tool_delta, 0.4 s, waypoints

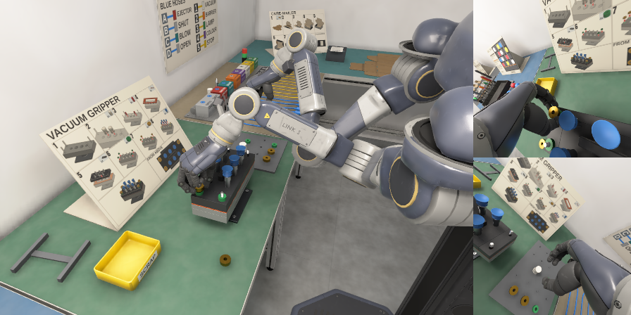R 67 418 865, 0 100 0, -98 0 20, 32, tips 15 23 124, 24 70 125, 7 70 126, -10 40 66, -21 39 60. L -92 475 560, 0 100 1, 93 0 37, 18, tips 15 -30 124, 23 -62 125, 7 -63 126, -9 -40 59, -21 -40 54. Base. Camera 1411, 0 57 82, 100 0 0

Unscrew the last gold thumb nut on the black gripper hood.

R500500500500500500499t499501500i500500500m500500500r500500500l500500500 L500500499500500490485t502481494i499510497m499511495r499499498l499498497 B500500500
